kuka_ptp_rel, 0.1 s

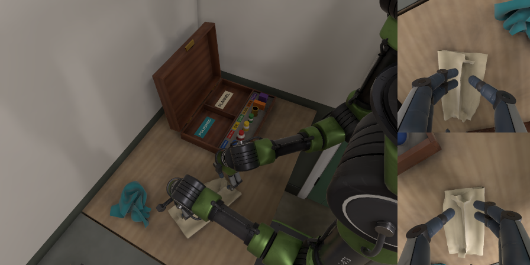R joints -46 -8 99 -35 -76 -110, 369 -5 78, -3 1 -100, -94 35 4, 34, tips 0 -25 145, 12 26 146, -12 26 146. L joints -6 -10 102 14 -56 157, 448 164 80, -4 1 -100, 91 -41 -4, 18, tips 0 17 145, 12 -18 146, -12 -17 146. Torso joints 791. Base. Camera 190 446 983, 33 -52 -79, -87 -50 -3

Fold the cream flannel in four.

R: PTP_REL {A1 -0.14, A2 0.20, A3 -1.50, A4 -0.27, A5 0.82, A6 1.08}
R: GRIP(36.8)
L: PTP_REL {A1 -0.23, A2 -0.13, A3 -1.13, A4 -0.11, A5 1.38, A6 0.23}
L: GRIP(10.0)
L: SET_thumb({thumb_x 0.0, thumb_y 1.1, thumb_z 0.6})
